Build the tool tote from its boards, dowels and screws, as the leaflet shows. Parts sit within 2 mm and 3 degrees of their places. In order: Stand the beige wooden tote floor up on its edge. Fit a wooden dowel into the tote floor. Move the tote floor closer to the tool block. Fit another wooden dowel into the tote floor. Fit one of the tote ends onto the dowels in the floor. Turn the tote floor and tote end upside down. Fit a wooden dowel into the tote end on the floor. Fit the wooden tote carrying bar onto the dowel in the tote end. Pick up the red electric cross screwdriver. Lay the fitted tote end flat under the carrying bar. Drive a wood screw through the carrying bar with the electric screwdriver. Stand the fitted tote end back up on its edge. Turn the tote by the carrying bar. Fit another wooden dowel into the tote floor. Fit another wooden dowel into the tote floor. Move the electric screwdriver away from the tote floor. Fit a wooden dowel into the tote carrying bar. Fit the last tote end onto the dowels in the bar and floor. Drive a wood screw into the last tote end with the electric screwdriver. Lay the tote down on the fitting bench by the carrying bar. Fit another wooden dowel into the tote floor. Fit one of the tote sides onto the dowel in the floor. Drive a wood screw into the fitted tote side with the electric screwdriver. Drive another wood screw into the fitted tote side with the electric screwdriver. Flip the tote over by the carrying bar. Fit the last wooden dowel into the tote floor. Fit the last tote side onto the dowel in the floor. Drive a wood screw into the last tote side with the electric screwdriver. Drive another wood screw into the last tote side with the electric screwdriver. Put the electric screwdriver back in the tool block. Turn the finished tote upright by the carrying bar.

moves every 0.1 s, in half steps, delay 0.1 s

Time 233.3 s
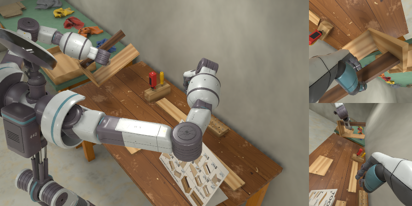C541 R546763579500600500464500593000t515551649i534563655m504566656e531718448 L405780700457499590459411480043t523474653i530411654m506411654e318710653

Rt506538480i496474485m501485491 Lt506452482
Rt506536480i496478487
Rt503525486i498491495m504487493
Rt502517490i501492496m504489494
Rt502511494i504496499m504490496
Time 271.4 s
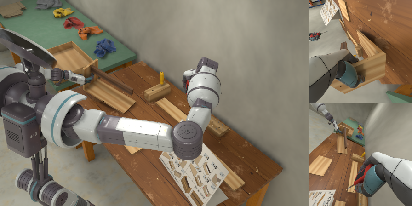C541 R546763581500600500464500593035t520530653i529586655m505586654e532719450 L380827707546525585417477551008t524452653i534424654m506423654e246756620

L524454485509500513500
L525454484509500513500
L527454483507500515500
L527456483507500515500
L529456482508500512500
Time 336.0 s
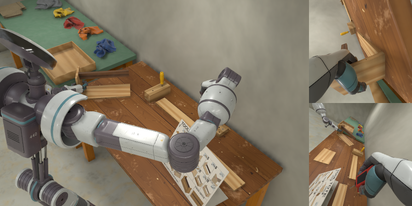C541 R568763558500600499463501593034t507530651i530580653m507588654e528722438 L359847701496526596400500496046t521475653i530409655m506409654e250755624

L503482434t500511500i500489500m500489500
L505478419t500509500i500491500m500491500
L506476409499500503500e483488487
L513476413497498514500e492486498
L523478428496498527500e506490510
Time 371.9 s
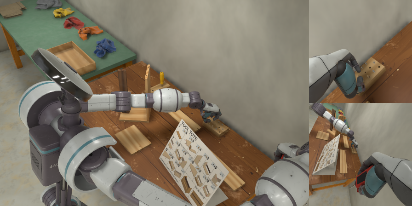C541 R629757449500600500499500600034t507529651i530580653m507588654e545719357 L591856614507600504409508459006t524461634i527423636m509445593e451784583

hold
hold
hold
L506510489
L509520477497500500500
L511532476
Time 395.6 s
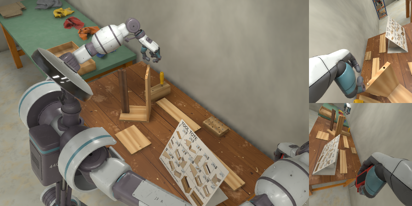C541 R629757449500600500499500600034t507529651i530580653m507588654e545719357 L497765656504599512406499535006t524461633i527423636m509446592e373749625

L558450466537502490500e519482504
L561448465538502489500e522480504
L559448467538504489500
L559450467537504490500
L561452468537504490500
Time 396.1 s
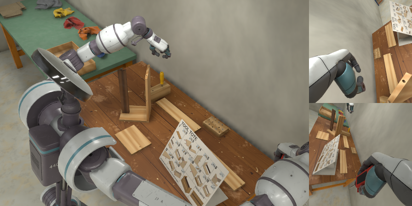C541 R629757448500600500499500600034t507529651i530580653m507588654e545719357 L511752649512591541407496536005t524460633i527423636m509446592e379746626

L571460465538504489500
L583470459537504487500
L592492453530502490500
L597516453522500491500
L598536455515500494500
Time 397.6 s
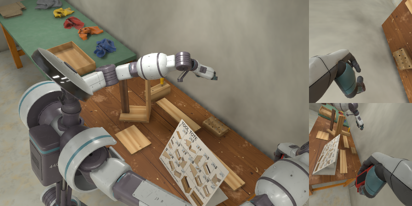C541 R629757449500600499499501600034t507529651i530580653m507588654e545719357 L578773620523571567406499534005t524460633i527423636m509446592e431759610

L585566463498498496500
L577578467492498497500
L565588473484496498500
L542600487476494499500
L518602499469492502500
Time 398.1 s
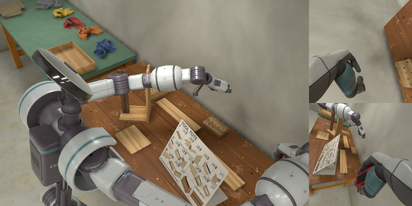C541 R629758448500600499499501600034t507529651i530580653m507588654e545719357 L598792611522575562405503531005t524460633i527423636m509446592e448765597

L496600509463492503500
L482596514461492506500e492530491
L475592517461492506500e489526494
L474588518461492506500e492526491
L475588517460492503500e495526486
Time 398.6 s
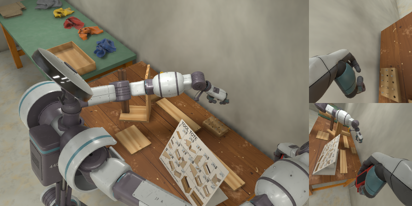C541 R629757449500600500499500600034t507529651i530580653m507588654e545719357 L595817612515592536403507522005t524460633i527423636m509446592e450773592

L475590517462492504500e500526483
L477594518462492504500e507524480
L477596518461492506500
L480596513469492505500
L488590509483496502500
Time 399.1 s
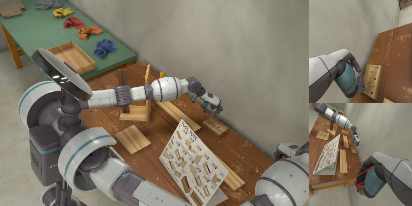C541 R629758449500600499499501600034t507529651i530580653m507588654e545719357 L589841615509600504401508512005t524460633i527423636m509446592e451779587

L493580502493498502500
L497558500
L500530500
L499512502
L500502500501500498500
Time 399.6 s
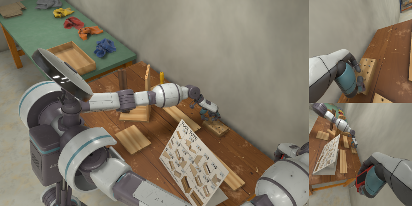C541 R629757448500600500499500600034t507529651i530580653m507588654e545719357 L588856615507600499401507510005t524460633i527423636m509446592e457781581

hold
hold
L499508502
L497520500
L497530500
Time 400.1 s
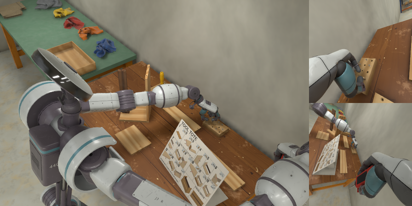C541 R629757449500600500499500600034t507529651i530580653m507588654e545719357 L588857616508600499401508510005t524460633i527423636m509446592e456781580

L497532500
L499528502
L499526502
L500518500
hold
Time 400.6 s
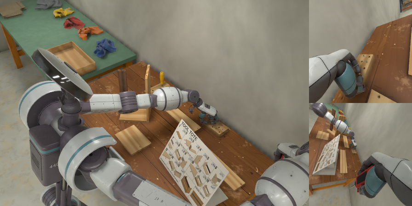C541 R629757449500600499499501600034t507529651i530580653m507588654e545719357 L588864616508600499401508511005t524460633i527423636m509446592e460781577

hold
hold
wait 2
L500496500
L498494499
hold
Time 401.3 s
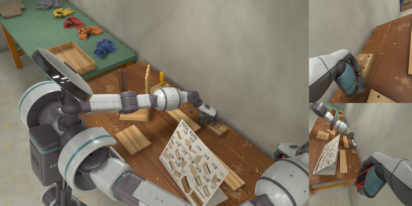C541 R629758449500600500499500600034t507529651i530580653m507588654e545719357 L588865616508600499401508510005t524460633i527423636m509446592e461781576

hold
hold
hold
L500504500
L500508500
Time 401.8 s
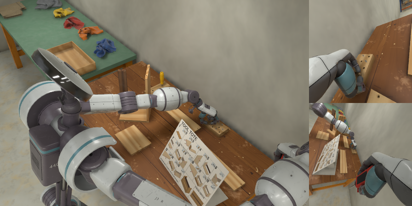C541 R629758449500600500499500600034t507529651i530580653m507588654e545719357 L588864615508600499401508510005t524460633i527423636m509446592e460781577

hold
L500502500
hold
hold
hold
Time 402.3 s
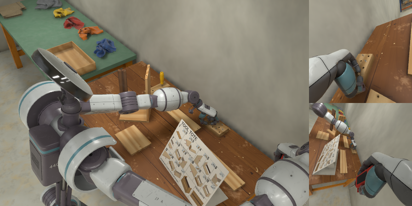C541 R629757449500600500499500600034t507529651i530580653m507588654e545719357 L588865615508600499401508510005t524460633i527423636m509446592e461781576

L500504500
Lt500501501
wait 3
Lt500500501i500502500
Lt500496501i500505500
Li500505500
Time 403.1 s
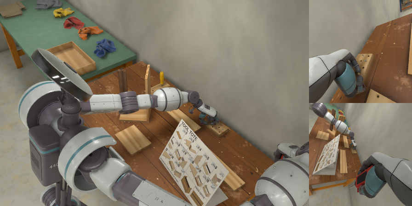C541 R629758448500600500499500600034t507529651i530580653m507588654e545719357 L588865615508600499401508510005t524460633i527423636m509446592e461780576

Lt500496500i501505500
Lt500497500i501505500
Lt500497500i501505500
Lt500497500i499500500
Lt500500499i500501499
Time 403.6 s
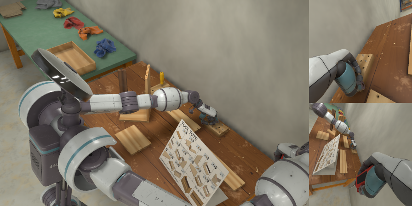C541 R629758448500600500499500600034t507529651i530580653m507588654e545719357 L588865615508600499401508510000t524455633i527430636m509446592e461780576

Lt501498498i501503498m500500498
Lt501497498i501506497m500501496
hold
Lt501496499m500500496
Lm500500496
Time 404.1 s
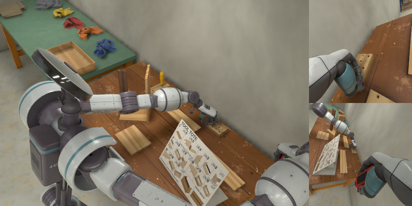C541 R629758449500600500499500600034t507529651i530580653m507588654e545719357 L588865615508600499401508510000t524455632i527431635m509447589e461780575

Lm500500496
Lm500500496
hold
Lm500500496
hold
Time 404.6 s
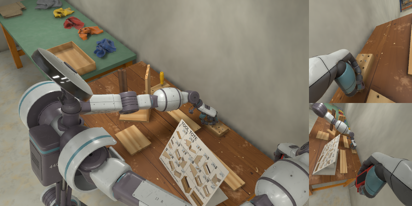C541 R629757448500600500499500600034t507529651i530580653m507588654e545719357 L588865615508600499401508510000t524454632i527431635m509446583e461780575

hold
L499502502m500499498
hold
hold
Lm500498499
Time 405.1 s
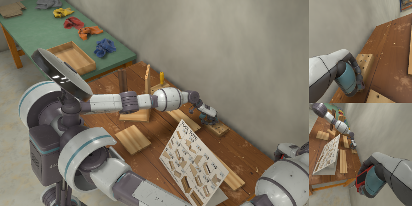C541 R629758448500600500499500600034t507529651i530580653m507588654e545719357 L588865615508600499401508510000t524454632i527431635m509446580e461780575

hold
hold
hold
hold
hold
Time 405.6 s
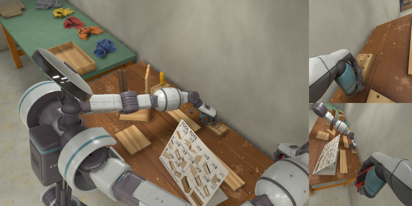C541 R629757448500600500499500600034t507529651i530580653m507588654e545719357 L588865615508600499401508510000t524454632i527431635m509444579e461780575

hold
hold
hold
hold
hold
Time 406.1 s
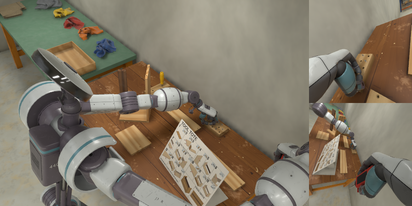C541 R629757448500600500499500600034t507529651i530580653m507588654e545719357 L588865615508600499401508510000t524454632i527431635m509444579e461780575

hold
hold
hold
hold
hold
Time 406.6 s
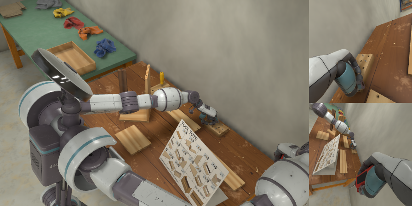C541 R629757448500600500499500600034t507529651i530580653m507588654e545719357 L588865615508600499401508510000t524454632i527431635m509444579e461780575

hold
hold
hold
hold
hold
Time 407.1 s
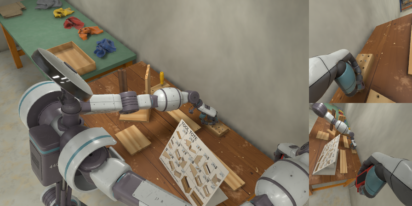C541 R629757448500600500499500600034t507529651i530580653m507588654e545719357 L588865615508600499401508510000t524454632i527431635m509444579e461780575

hold
hold
hold
hold
hold
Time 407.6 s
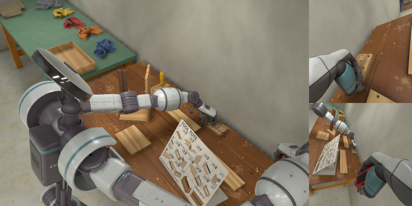C541 R629757448500600500499500600034t507529651i530580653m507588654e545719357 L588865615508600499401508510000t524454632i527431635m509444579e461780575

hold
L499490502
L499480502
L500472500
L498468499
L498464499
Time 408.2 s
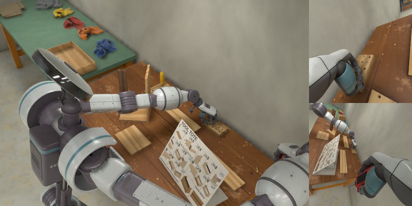C541 R629757449500600500499500600034t507529651i530580653m507588654e545719357 L588862616508600499401508510000t524454632i527431635m509444579e459781578

L500454500
L504434501496500502500e491480526
L509414504494498505500e501462526
L513396510490496507500t500497499i501505498e513446522
L512392507487494508500e524440515
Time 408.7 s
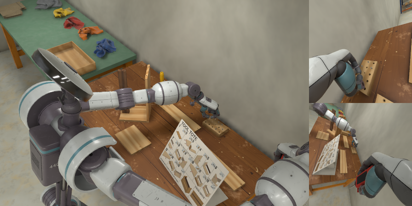C541 R629757449500600500499500600034t507529651i530580653m507588654e545719357 L589848616507600498401507510000t524454633i527431635m509444579e455779584

L513388510486494509500i501504498e529434511
L516386509486494509500t499499500i500502499m500501502e534428505
L511388508487494510500i501503499e535426503
L504388511488494509500i500503499m500501503e525428506
Rt514546484i499473489m499480493 L489386514490496507500t501498499m500500503e504442518
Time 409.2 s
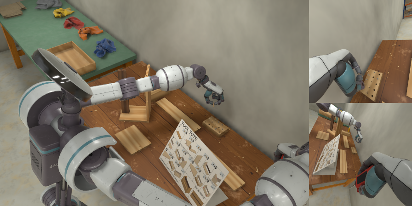C541 R629758449500600499499501600034t507529651i530580653m507588654e545719357 L592820618499599487400500504000t523455633i527431635m509445580e462763586

L468398516490496507500t501498499i500502499m500500502e481464533
L446408520494496505500
L427418521495498504500t501497499i501503498
L409434522i501504498m500500499
L402446522t501496498m500500498
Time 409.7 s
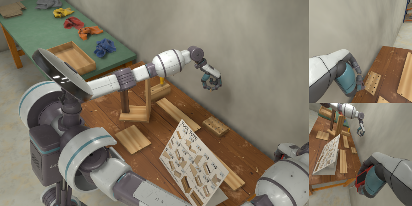C541 R629758449500600500499500600034t508529652i530580653m506588654e545719357 L582794621495598481400495501000t524455633i527431636m509445583e454756596

L399450519i501505498m500500497
L399452519t501495498
Rt511547483m500481493 L397454521498500503500i501505497
L397454521t501495498m500499499e413500543
L397452521499500502500e411496539
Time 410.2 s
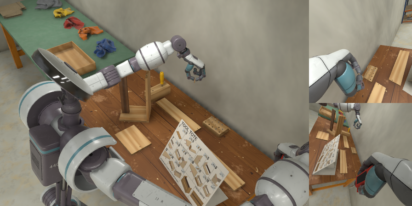C541 R629757449500600500499500600034t508529651i530580653m506588654e545719357 L557781627495598480400495500000t524455633i528432636m509445580e431761610

L396454520
L395456517501502498500
L394462516502502497500
L392466515505504496500
L390470513506504495500
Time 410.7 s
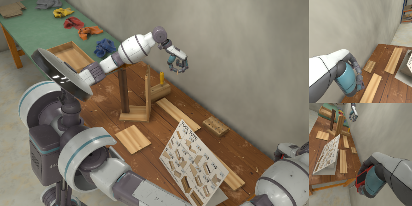C541 R629758449500600500499500600034t507529651i530580653m506588654e545719357 L531769632497598482400497500000t524454633i528432635m509444579e407761619

L387474511509506494500
L384480509513506492500
L385480507514508491500
L391484506513508490500
L405492507510506493500e389488495
